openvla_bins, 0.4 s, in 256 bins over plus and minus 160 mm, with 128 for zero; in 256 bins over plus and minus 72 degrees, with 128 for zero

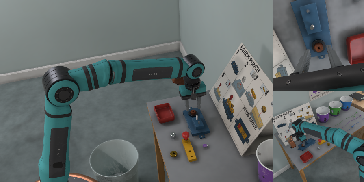R 256 72 1732, 11 77 62, -98 19 -6, 42. Camera 1228, -11 -77 -63

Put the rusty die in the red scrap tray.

130 137 136 128 128 128 98
